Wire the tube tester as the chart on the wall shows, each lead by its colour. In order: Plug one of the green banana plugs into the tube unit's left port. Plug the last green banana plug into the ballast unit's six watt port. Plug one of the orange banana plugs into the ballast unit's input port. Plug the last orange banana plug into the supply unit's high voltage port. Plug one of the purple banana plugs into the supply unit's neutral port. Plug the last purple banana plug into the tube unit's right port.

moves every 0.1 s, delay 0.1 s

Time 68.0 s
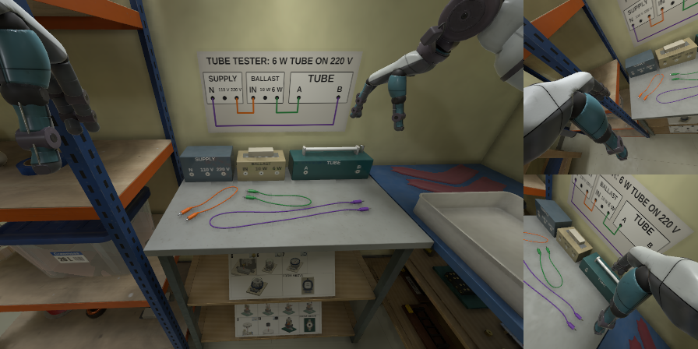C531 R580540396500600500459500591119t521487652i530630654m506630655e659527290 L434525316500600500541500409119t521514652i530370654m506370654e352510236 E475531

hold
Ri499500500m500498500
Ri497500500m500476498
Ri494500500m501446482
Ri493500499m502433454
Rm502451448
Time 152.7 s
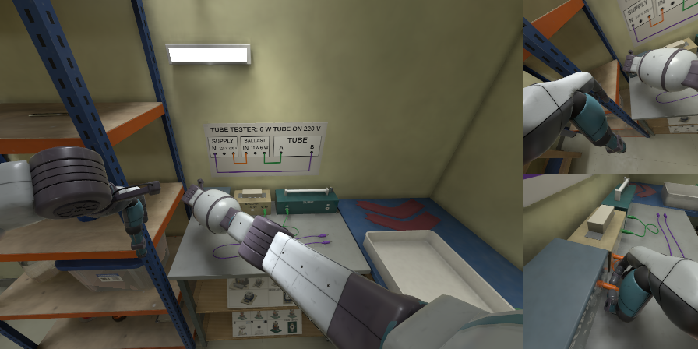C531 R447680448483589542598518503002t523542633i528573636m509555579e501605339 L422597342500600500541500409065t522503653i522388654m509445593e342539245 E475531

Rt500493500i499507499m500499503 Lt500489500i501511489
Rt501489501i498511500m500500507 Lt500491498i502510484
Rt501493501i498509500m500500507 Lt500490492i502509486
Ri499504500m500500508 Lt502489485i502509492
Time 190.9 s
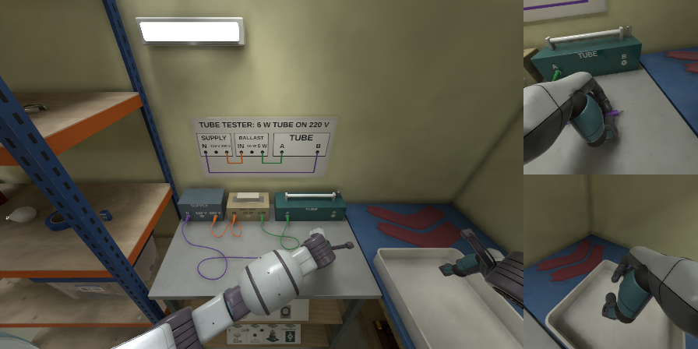C535 R640641333489591541596500526015t524534633i526583635m509554592e660582196 L566687376542591506514500401000t525459633i527430636m509445593e445655293 E517535

Lt500496498i501504497m500501496
hold
Lt500495498i501505498m500500496
Lm500500496
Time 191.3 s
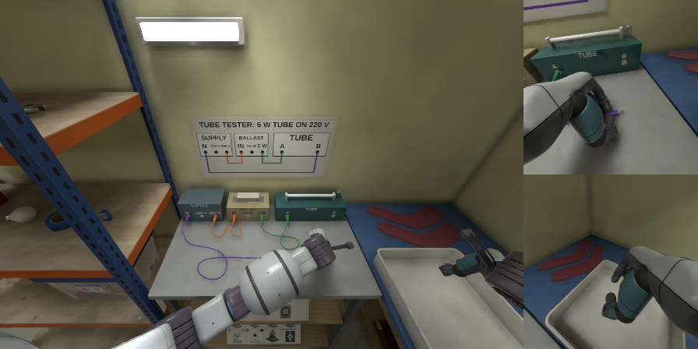C535 R640641333489591541596500526015t524534633i526583635m509554592e660582196 L566687376542591506514500401000t525458632i528431635m509446590e445655293 E517535

Lt500496499i500504499m500500496
Lt500498500i500502500m500500496
Lm500500496
L500499500t500497499i500503498
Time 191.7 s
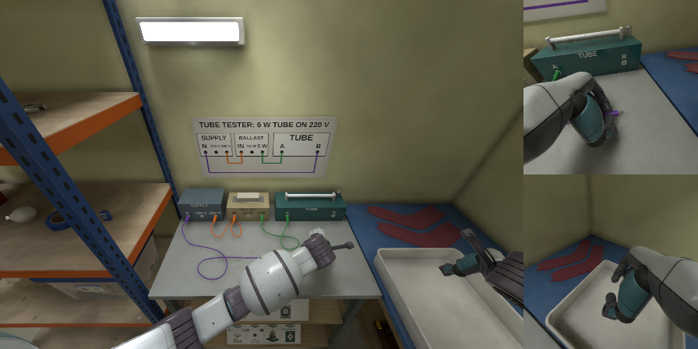C535 R640641333489591541596500526015t524534633i526583635m509554592e660582196 L566687376542591506514500401000t524458632i527431635m509446585e445655293 E517535

L500493500t500496499m500499497
L501485501t500497499
L503481503499495500500t500498499i500502499m500499499
L505483504497489500500m500500501
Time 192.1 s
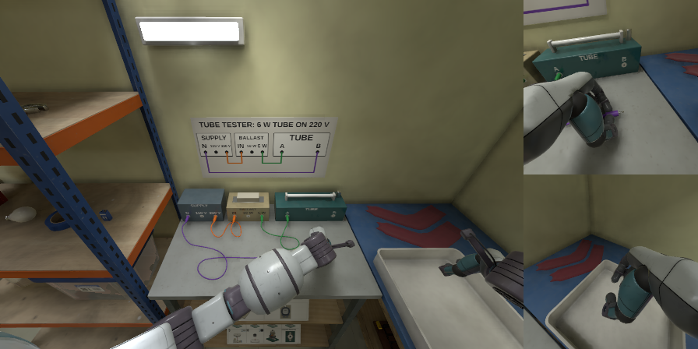C535 R640641333489591541596500526015t524534633i526583635m509554592e660582195 L566683376542590506514500401000t524458633i527431635m509445581e445654294 E517535

L508486506495485500500m500500502
L509488508495482499500t501497499e535497501
L509490509495481499500t501496499i501503499m500500499
L509492509495482499500i501504498
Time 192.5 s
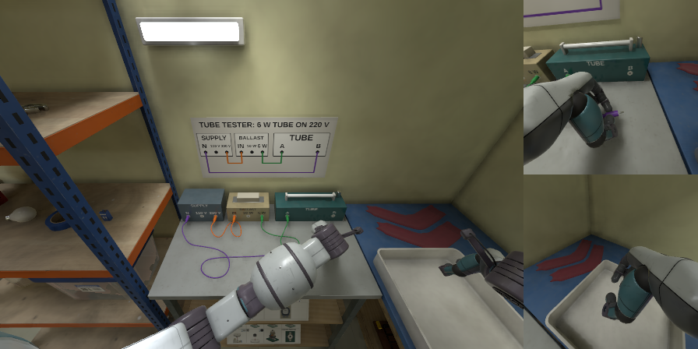C535 R640641333489591541597500526015t524534633i526583635m509554592e660582196 L569677379542590509534493406000t524458633i527431635m509445582e457654294 E517535

L509493509495482499500t501495499m500500497
L509494509496481499500t501495498i501505497m500499498e530488509
L509495509496481499500e521484520
L509496509496481498500t501494498i501506498e516481525
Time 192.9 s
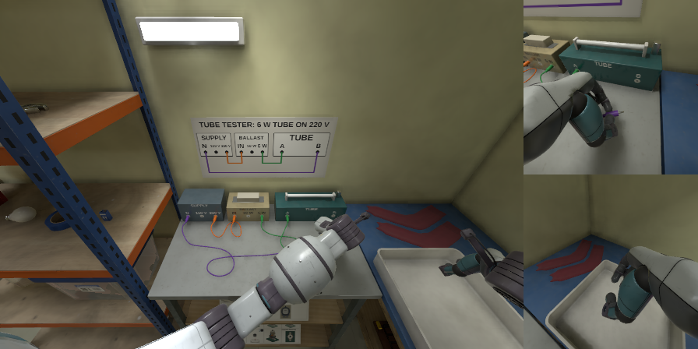C535 R640641333489591541597500526015t524534633i526583635m509554592e660582196 L572674383541590514558486420000t524457633i528431635m509445580e471651294 E517535

L508497509496482497500m500500499e515480525
L508496509496482497500e514478524
L509498508496482497500e516478523
L509499509496482497500e516478522
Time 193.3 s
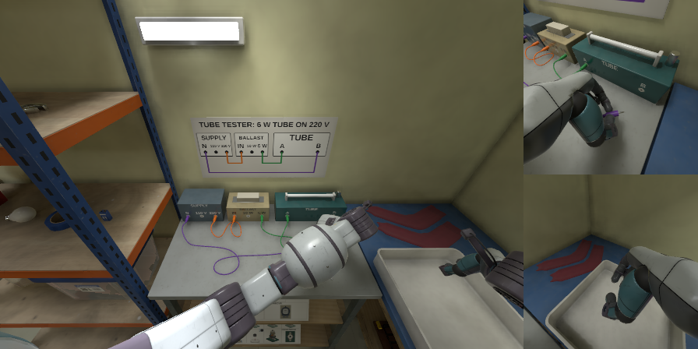C535 R640641333489591541597500526015t524534633i526583635m509554592e660582195 L576672387541589520577478440000t524457633i528431636m509444579e477642305 E517535

L509500509496482496500e515478520
L508499510497482496500e515477519
L508502510497483496500e515477517
L508505511497483495500e515478515
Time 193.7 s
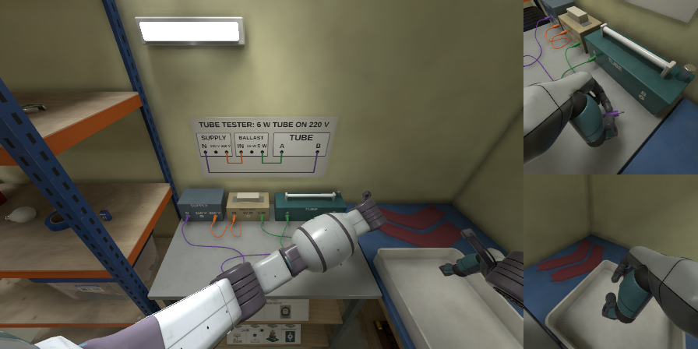C535 R640641333489591541597500526015t524534633i526583635m509554592e660582195 L580672392539588527589471465000t524457633i528431636m509444578e484633313 E517535

L508506512498482495500e517479512
L507507512498483496500e518480510
L505508513499485496500e516481509
L503506514499487496500e513481509
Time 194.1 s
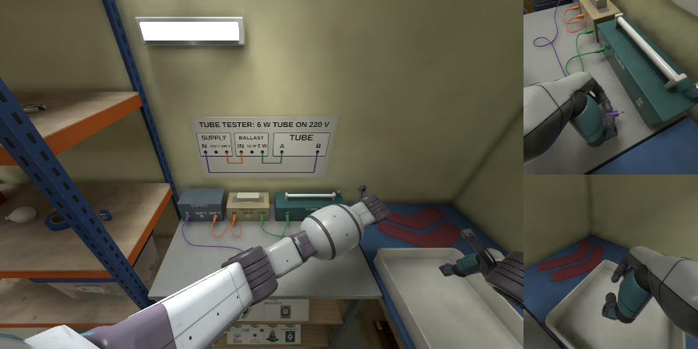C535 R640641333489591541597500526015t524534633i526583635m509554592e660582195 L583675397537586535593464490000t524457633i528431636m509444578e491623319 E517535

L502506515499490497500e511480510
L500507516500494498500e508482510
L500504511e504489506
L500500504e501496503
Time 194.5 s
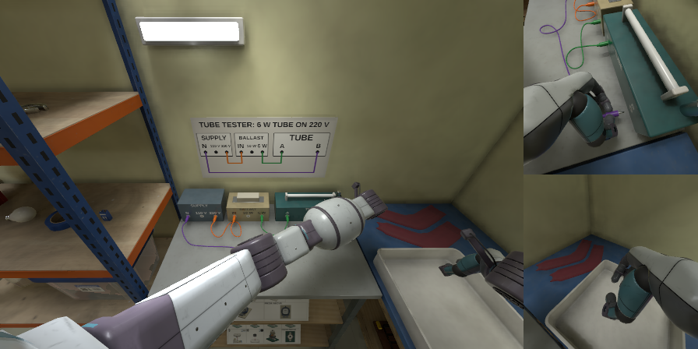C535 R640641333489591541597500526015t524534633i526583635m509554592e660582196 L584678404535585540591460505000t524457633i528431636m509444578e497615323 E517535

L500500499499500500500t501495498i500504498
Lt501497498i500503498m500500501
Lt501497499i500502499m500501502
Lm500501503
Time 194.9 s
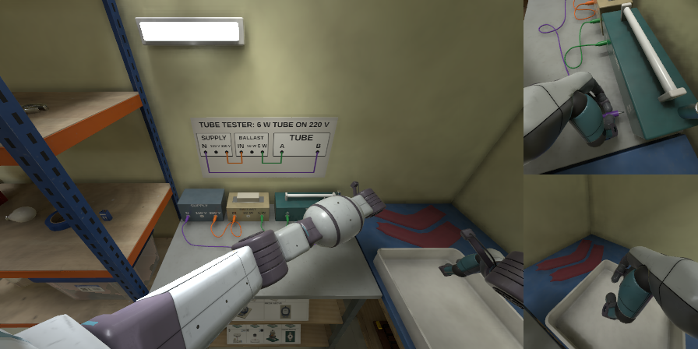C535 R640641333489591541596500526015t524534633i526583635m509554592e660582196 L584678405535585540591460505000t524458633i527431636m509444579e497614323 E517535

L500500501m500501503
L499498503m500500503
L498498505e496495506
L498500504e496493508
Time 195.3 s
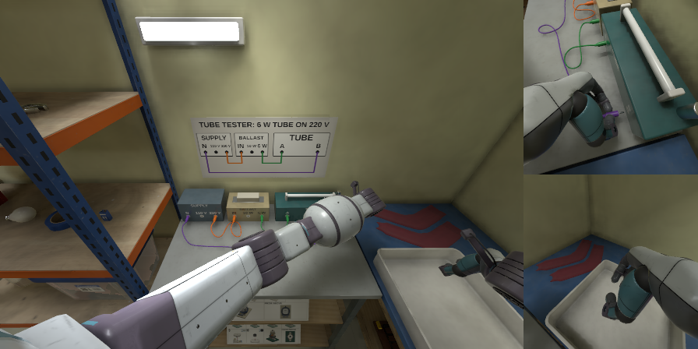C535 R640641333489591541596500526015t524534633i526583635m509554592e660582196 L584678405535585540591460505000t524458633i527431636m509445582e497614324 E517535

L499501504e498493506
L500499505e500492505
L500499505501498500500e503491504
L501500504501495500500e507491502
